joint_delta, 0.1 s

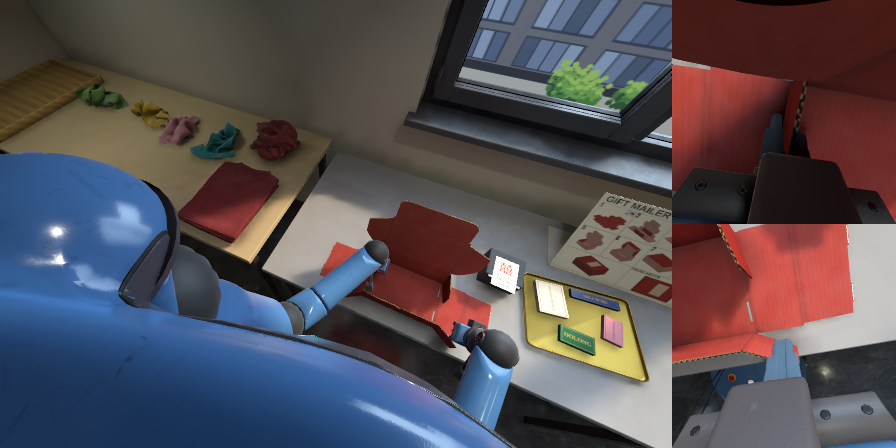R joints 8 -23 121 3 -82 -8, 356 -241 864, 30 1 -95, 1 -100 -1, 0. L joints -23 5 80 -6 -73 24, 483 64 778, 24 0 -97, 0 -100 0, 7. Torso joints 750. Base. Camera 89 30 1662, 48 23 -85, 43 -90 0

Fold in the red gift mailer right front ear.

R458441522453558538500 L498501481495522509494 B500500500
